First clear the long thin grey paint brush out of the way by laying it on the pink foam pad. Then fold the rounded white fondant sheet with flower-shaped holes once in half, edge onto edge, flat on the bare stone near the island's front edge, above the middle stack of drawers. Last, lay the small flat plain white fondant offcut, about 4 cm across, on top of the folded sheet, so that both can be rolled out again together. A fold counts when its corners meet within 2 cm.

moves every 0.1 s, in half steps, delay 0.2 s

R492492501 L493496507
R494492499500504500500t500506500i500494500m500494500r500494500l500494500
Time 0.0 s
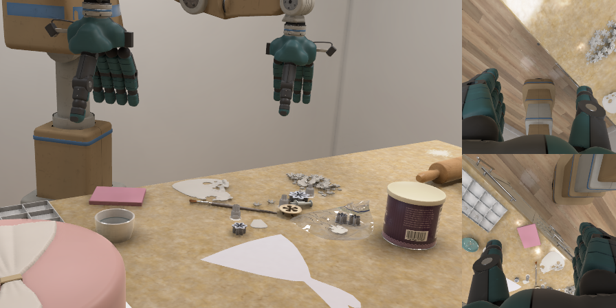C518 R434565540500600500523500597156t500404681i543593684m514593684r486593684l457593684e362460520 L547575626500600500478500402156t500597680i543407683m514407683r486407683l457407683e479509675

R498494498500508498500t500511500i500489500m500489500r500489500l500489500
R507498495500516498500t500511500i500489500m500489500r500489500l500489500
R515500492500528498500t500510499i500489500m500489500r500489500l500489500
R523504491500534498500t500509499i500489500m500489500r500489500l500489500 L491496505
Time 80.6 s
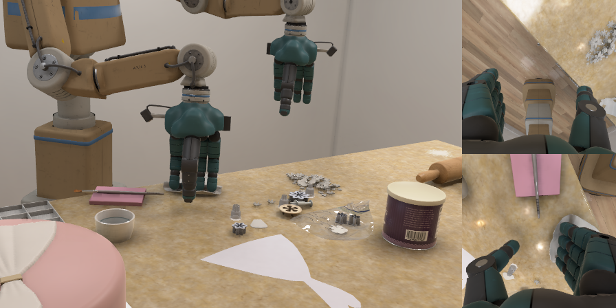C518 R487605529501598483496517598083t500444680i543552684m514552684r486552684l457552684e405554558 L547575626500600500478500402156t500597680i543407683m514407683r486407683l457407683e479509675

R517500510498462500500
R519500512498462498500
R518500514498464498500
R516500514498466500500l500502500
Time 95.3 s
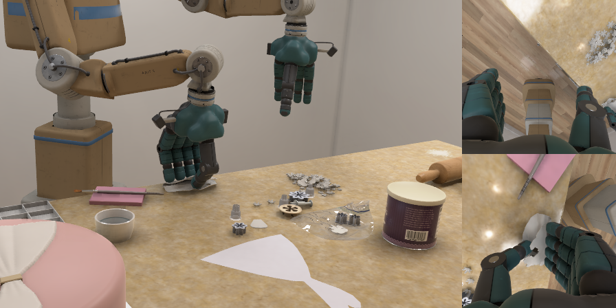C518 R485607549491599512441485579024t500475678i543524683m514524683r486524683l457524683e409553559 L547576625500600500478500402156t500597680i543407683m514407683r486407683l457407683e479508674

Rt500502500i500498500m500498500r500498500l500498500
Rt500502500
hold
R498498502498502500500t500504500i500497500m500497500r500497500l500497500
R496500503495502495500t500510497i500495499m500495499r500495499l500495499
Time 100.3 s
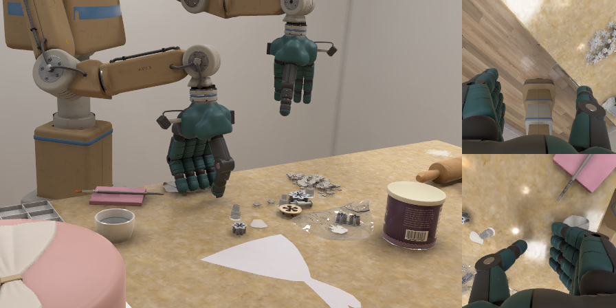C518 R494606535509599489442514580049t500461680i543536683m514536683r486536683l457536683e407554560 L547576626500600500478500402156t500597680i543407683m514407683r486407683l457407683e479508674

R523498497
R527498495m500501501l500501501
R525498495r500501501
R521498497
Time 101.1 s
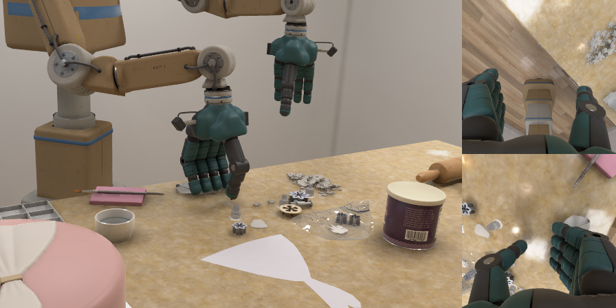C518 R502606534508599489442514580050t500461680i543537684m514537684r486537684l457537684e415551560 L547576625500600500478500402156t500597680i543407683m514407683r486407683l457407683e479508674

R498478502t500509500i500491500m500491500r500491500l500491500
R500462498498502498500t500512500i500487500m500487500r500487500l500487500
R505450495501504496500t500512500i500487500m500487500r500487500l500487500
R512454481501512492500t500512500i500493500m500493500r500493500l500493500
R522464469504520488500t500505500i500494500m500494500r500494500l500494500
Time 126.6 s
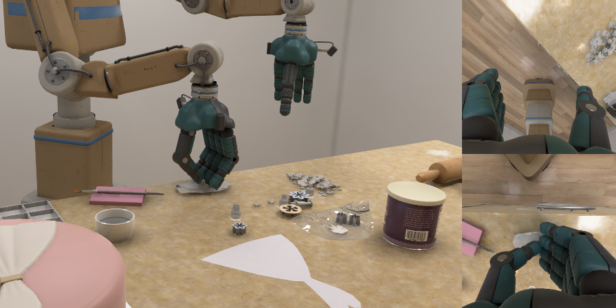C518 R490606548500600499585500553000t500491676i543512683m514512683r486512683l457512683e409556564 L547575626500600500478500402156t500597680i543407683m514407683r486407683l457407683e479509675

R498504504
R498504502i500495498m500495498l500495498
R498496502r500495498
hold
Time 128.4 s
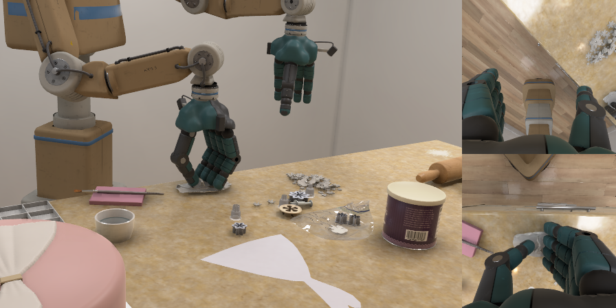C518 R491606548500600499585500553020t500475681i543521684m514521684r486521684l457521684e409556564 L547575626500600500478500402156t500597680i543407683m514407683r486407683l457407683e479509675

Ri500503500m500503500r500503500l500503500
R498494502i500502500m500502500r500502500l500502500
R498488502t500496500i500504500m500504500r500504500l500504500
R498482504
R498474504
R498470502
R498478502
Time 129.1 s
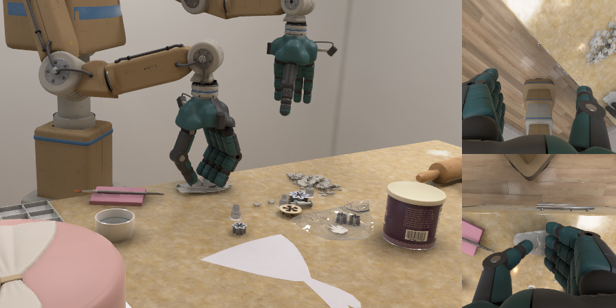C518 R491604548501600499585500553027t500472681i543525684m514525684r486525684l457525684e409555563 L547575626500600500478500402156t500597680i543407683m514407683r486407683l457407683e479509675

hold
hold
hold
R494496499500500502500
R490496497497500506500
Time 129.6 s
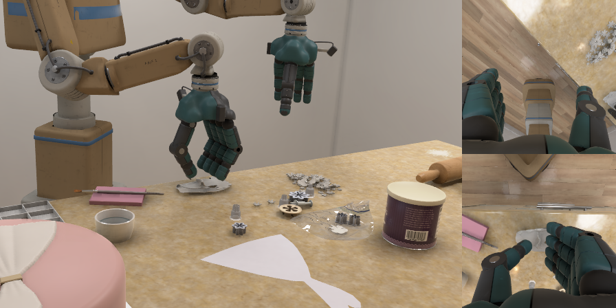C518 R490601548500600499585500553028t500471681i543525684m514525684r486525684l457525684e410555562 L547575626500600500478500402156t500597680i543407683m514407683r486407683l457407683e479509675

R483494492495500509500
R479494489492500513500
R479498489492502513500
R483500494495502511500
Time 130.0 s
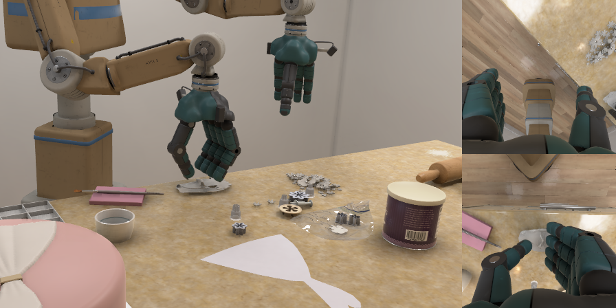C518 R488600546495600497585506553028t500471681i543525684m514525684r486525684l457525684e411554562 L547575626500600500478500402156t500597680i543407683m514407683r486407683l457407683e479509675

R488502496497500508500
R494500499
R496500501 L491496507
R496498503498500500500
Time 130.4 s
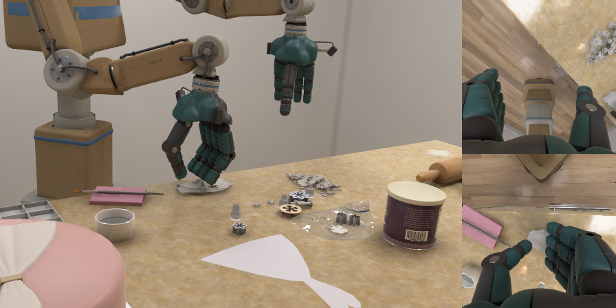C518 R485601544488599494584513552028t500471681i543525684m514525684r486525684l457525684e412554563 L547575626500600500478500402156t500597680i543407683m514407683r486407683l457407683e479509675

hold
hold
hold
R499498504
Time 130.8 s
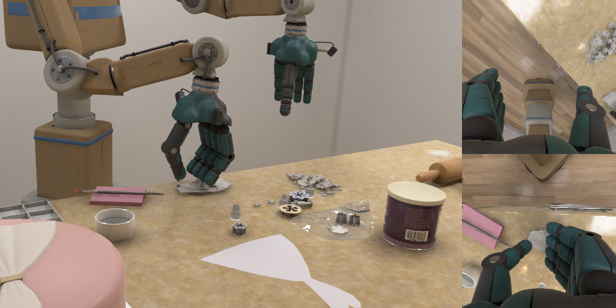C518 R485602544488599493584514552028t500471681i543525684m514525684r486525684l457525684e412554563 L547575626500600500478500402156t500597680i543407683m514407683r486407683l457407683e479509675

R499502504
R498504504
R498506502
R498506502
R498506504
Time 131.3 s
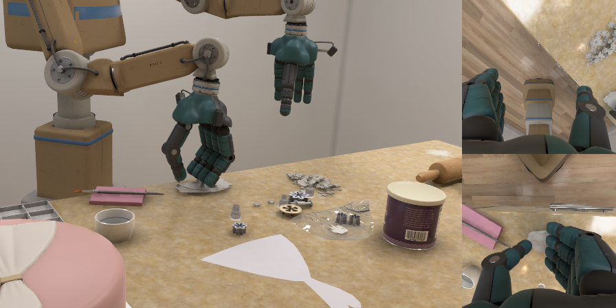C518 R485603544488599493584514552028t500471681i543525684m514525684r486525684l457525684e412555564 L547575626500600500478500402156t500597680i543407683m514407683r486407683l457407683e479509675

R498508504
R498510502
R496510501
R498496502m500501500r500501500
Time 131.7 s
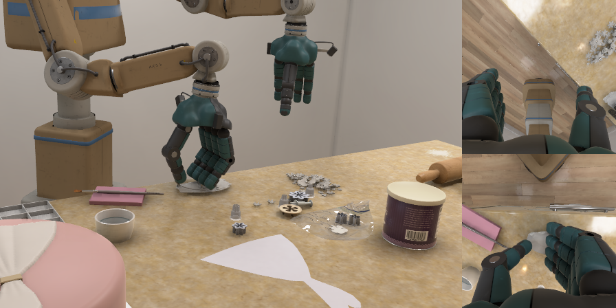C518 R485604544488599493584514552028t500471681i543525683m514525683r486525683l457525683e412555564 L547575626500600500478500402156t500597680i543407683m514407683r486407683l457407683e479509675

hold
R498496502
hold
hold
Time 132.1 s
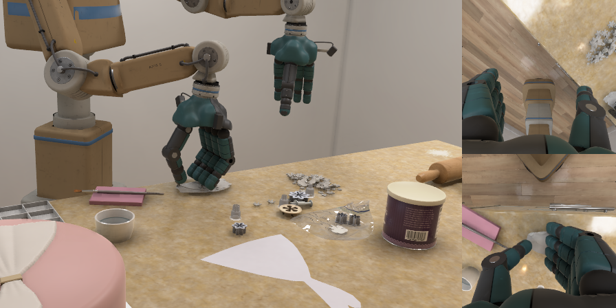C518 R485604544488599493584514552028t500471681i543525683m514525683r486525683l457525683e412555564 L547576626500600500478500402156t500597680i543407683m514407683r486407683l457407683e479508675

Rm500501500r500501500
hold
R496494503
R498490504m500501500r500501500
R501484504500498498500
R505480507503498494500t500498499i500502500m500503500r500503500l500502500
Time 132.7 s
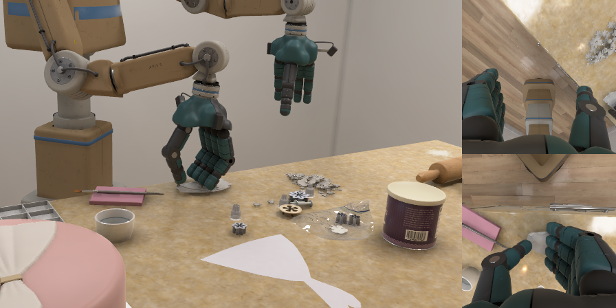C518 R485604544488599493584514552028t500471681i543525683m514525683r486525683l457525683e412555564 L547575626500600500478500402156t500597680i543407683m514407683r486407683l457407683e479509675

R511482511505500489500t500497499i500503500l500503500
R514486514508500485500
R513490512508500487500t500498500
R509492507505500491500
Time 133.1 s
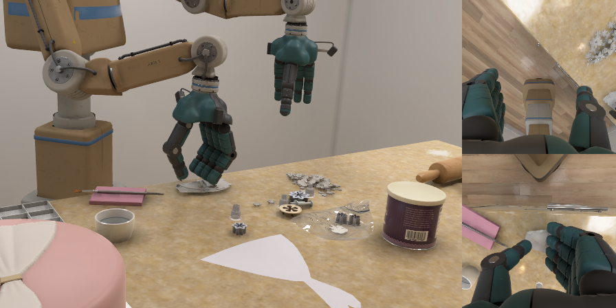C518 R487601546494600496584507553032t500470680i543527683m514527683r486527683l457527683e410555562 L547575626500600500478500402156t500597680i543407683m514407683r486407683l457407683e479509675

hold
R499496504502500498500
hold
hold
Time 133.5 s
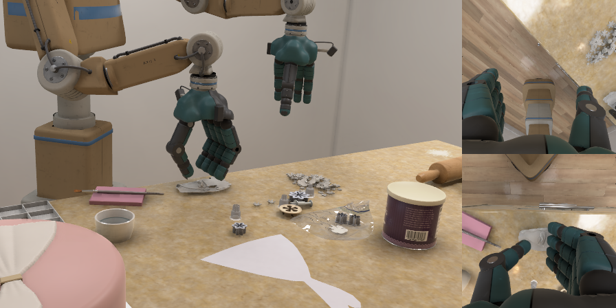C518 R489600547500600499585501553034t500469680i543528683m514528683r486528683l457528683e409554561 L547575626500600500478500402156t500597680i543407683m514407683r486407683l457407683e479509675

R496496499498500502500
R493496493496500503500
R492498487495500507500
R490498481495500511500 L491496507
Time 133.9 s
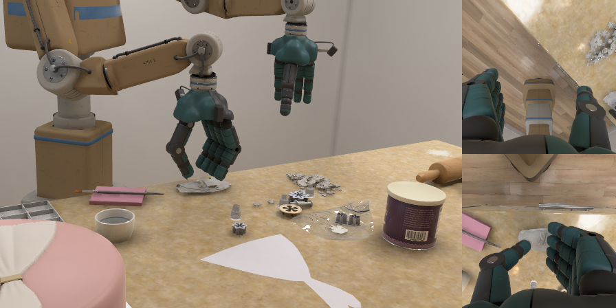C518 R489600546499600499585502553034t500469680i543528683m514528683r486528683l457528683e409554561 L547575626500600500478500402156t500597680i543407683m514407683r486407683l457407683e479509675

R490500481493502511500
R492502485493502509500
R493502493
R496500498
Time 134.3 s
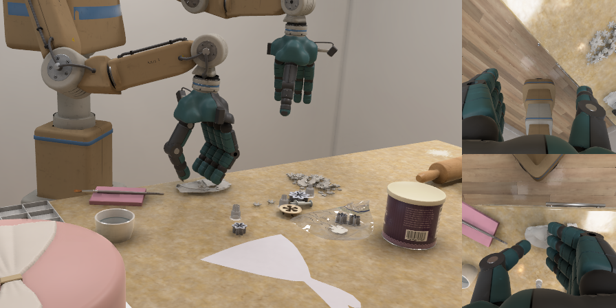C518 R487601542491599495585510552034t500469680i543528683m514528683r486528683l457528683e412553561 L548576626500600500478500402156t500597680i543407683m514407683r486407683l457407683e479508675

R496500499
hold
hold
hold
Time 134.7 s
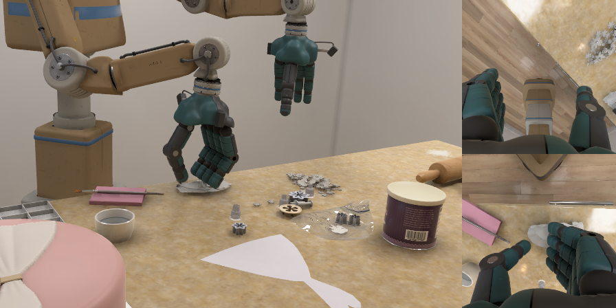C518 R487602541490599494584512552034t500469680i543528683m514528683r486528683l457528683e412553561 L548576626500600500478500402156t500597680i543407683m514407683r486407683l457407683e479509675

hold
R499500504500498502500
R499504504
R498506504
R498504504
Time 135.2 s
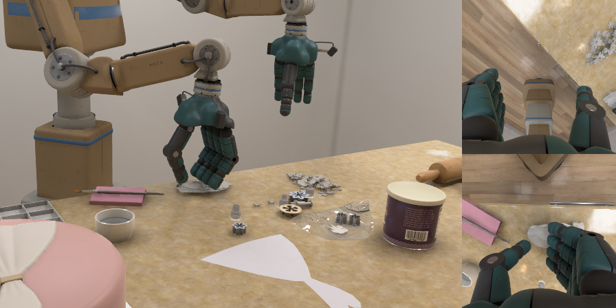C518 R487603541489599494584513553034t500469680i543528683m514528683r486528683l457528683e413553562 L548575626500600500478500402156t500597680i543407683m514407683r486407683l457407683e479509675

R498506504
R498508502
R496508501498500500500
R496510501
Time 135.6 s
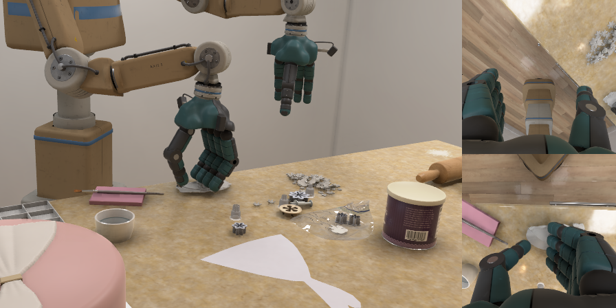C518 R487604541490599494584512553033t500469680i543528683m514527683r486528683l457528683e413553562 L547575626500600500478500402156t500597680i543407683m514407683r486407683l457407683e479508675

R496514501
R496496501500500500500m500502501
hold
R496498501
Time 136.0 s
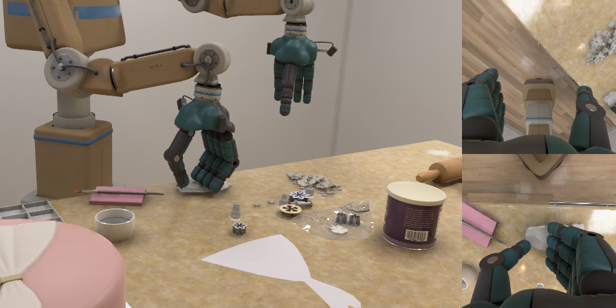C518 R487604541490599494584511553033t500469680i543527683m514527683r486527683l457527683e413553562 L547576626500600500478500402156t500597680i543407683m514407683r486407683l457407683e479508674

Rm500502501
L491496509
hold
R496496501m500502501
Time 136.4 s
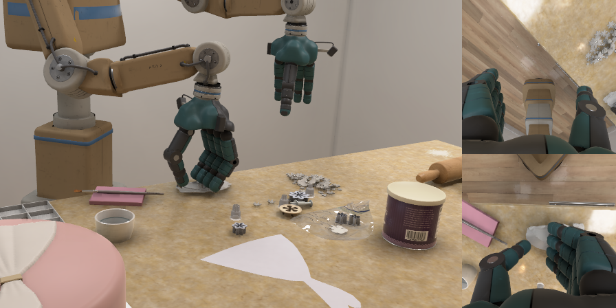C518 R487604541490599494584512553033t500469680i543528683m514528683r486528683l457528683e412553562 L547576626500600500478500402156t500597680i543407683m514407683r486407683l457407683e479508675

R496492501500502500500
R496482501501502496500t500496500i500504500m500507501r500504500l500504500
R496468501502500488500t500490500i500510500m500514501r500510500l500510500
R492458501501500480500t500485500i500515500m500516500r500515500l500515500
R484450500497500475500t500485500i500514500m500514500r500514500l500514500
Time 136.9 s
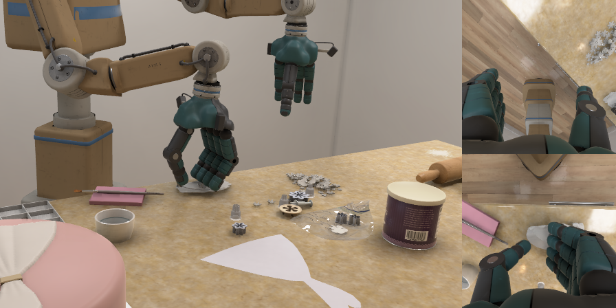C518 R487602541493600494585509553037t500467680i543530684m514530684r486530684l457530684e410553560 L548576626500600500478500402156t500597680i543407683m514407683r486407683l457407683e479508675

R472446498493500475500
R456442494489500476500t500493500
R445442489486500480500
R437442488486500482500
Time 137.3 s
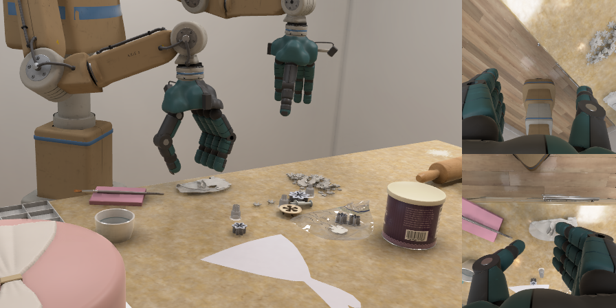C518 R483592540511599490585496553066t500454680i543545684m514545684r486545684l457545684e394554553 L547576626500600500478500402156t500597680i543407683m514407683r486407683l457407683e479508675

R435442488486498484500
R437444486486498486500
R445450489488500486500
R459464493491500491500
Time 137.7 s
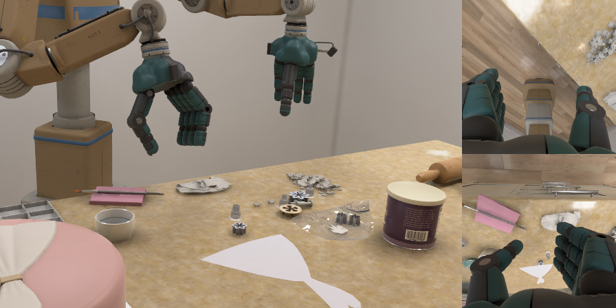C518 R470580537525595480583490554069t500451680i543546684m514546684r486546684l457546684e374546541 L547576626500600500478500402156t500597680i543407683m514407683r486407683l457407683e479508675

R472476496495500495500
R488486500496500498500
hold
hold
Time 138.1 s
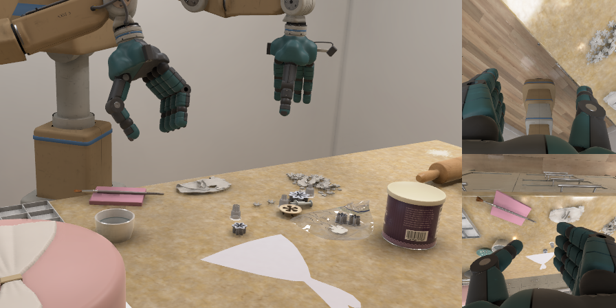C518 R462573535531592474583488555069t500451680i543546684m514546684r486546684l457546684e365537535 L547576626500600500478500402156t500597680i543407683m514407683r486407683l457407683e479508675

hold
hold
hold
R498496502
